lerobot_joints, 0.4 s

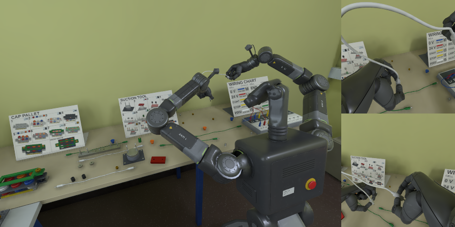R joints 143 40 -83 89 -73 71 -107, 529 -68 1194, 0 64 -77, 100 -1 0, 1, tips 18 35 106, 19 57 108, 7 45 63, -10 43 55, -22 42 51. L joints 133 41 -82 103 93 -68 81, 529 44 1093, 1 -56 -83, -100 0 -1, 2, tips 18 -34 107, 18 -56 108, 7 -45 63, -10 -43 56, -22 -42 51. Torso joints 140. Base. Camera -324 523 1496, 86 -22 -46, -28 -96 -6
{"right_j1.pos": 142.7, "right_j2.pos": 39.6, "right_j3.pos": -83.2, "right_j4.pos": 88.7, "right_j5.pos": -73.3, "right_j6.pos": 70.6, "right_j7.pos": -107.4, "right_grip.pos": 1, "right_thumb_x.pos": 17.8, "right_thumb_y.pos": 34.6, "right_thumb_z.pos": 106.0, "right_index_x.pos": 18.5, "right_index_y.pos": 56.8, "right_index_z.pos": 107.5, "right_middle_x.pos": 6.6, "right_middle_y.pos": 45.1, "right_middle_z.pos": 62.8, "right_ring_x.pos": -10.1, "right_ring_y.pos": 43.1, "right_ring_z.pos": 55.5, "right_little_x.pos": -21.9, "right_little_y.pos": 41.8, "right_little_z.pos": 50.6, "left_j1.pos": 132.6, "left_j2.pos": 40.8, "left_j3.pos": -82.1, "left_j4.pos": 102.9, "left_j5.pos": 93.0, "left_j6.pos": -67.8, "left_j7.pos": 81.0, "left_grip.pos": 2, "left_thumb_x.pos": 18.0, "left_thumb_y.pos": -33.6, "left_thumb_z.pos": 106.6, "left_index_x.pos": 18.5, "left_index_y.pos": -56.3, "left_index_z.pos": 108.3, "left_middle_x.pos": 6.8, "left_middle_y.pos": -45.1, "left_middle_z.pos": 62.8, "left_ring_x.pos": -10.0, "left_ring_y.pos": -43.2, "left_ring_z.pos": 55.6, "left_little_x.pos": -21.8, "left_little_y.pos": -41.5, "left_little_z.pos": 50.6, "t1.pos": 139.6, "forward.pos": 0.0, "left.pos": 0.0, "turn_left.pos": 0.0}

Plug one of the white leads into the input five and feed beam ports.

{"right_j1.pos": 136.2, "right_j2.pos": 45.4, "right_j3.pos": -87.5, "right_j4.pos": 103.8, "right_j5.pos": -81.2, "right_j6.pos": 58.9, "right_j7.pos": -98.3, "right_grip.pos": 0, "right_thumb_x.pos": 18.0, "right_thumb_y.pos": 38.5, "right_thumb_z.pos": 104.2, "right_index_x.pos": 19.1, "right_index_y.pos": 54.0, "right_index_z.pos": 106.2, "right_middle_x.pos": 6.6, "right_middle_y.pos": 45.2, "right_middle_z.pos": 62.9, "right_ring_x.pos": -10.2, "right_ring_y.pos": 43.3, "right_ring_z.pos": 55.3, "right_little_x.pos": -21.2, "right_little_y.pos": 41.0, "right_little_z.pos": 51.2, "left_j1.pos": 141.3, "left_j2.pos": 33.3, "left_j3.pos": -79.6, "left_j4.pos": 85.3, "left_j5.pos": 101.1, "left_j6.pos": -80.8, "left_j7.pos": 69.8, "left_grip.pos": 0, "left_thumb_x.pos": 17.0, "left_thumb_y.pos": -37.6, "left_thumb_z.pos": 104.6, "left_index_x.pos": 19.5, "left_index_y.pos": -50.3, "left_index_z.pos": 105.0, "left_middle_x.pos": 6.8, "left_middle_y.pos": -44.3, "left_middle_z.pos": 63.3, "left_ring_x.pos": -10.1, "left_ring_y.pos": -43.7, "left_ring_z.pos": 55.3, "left_little_x.pos": -21.3, "left_little_y.pos": -41.5, "left_little_z.pos": 50.6, "t1.pos": 140.1, "forward.pos": 0.0, "left.pos": -0.2, "turn_left.pos": 0.0}
